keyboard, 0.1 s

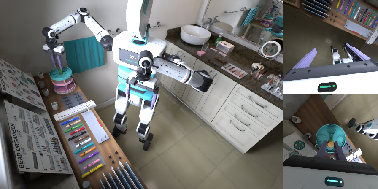R -558 742 1035, 0 100 0, 99 0 -17, 30. L 53 608 588, 0 100 0, -92 0 39, 128. Base. Camera 961, 7 68 73, 99 -10 0

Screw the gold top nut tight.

R> z10
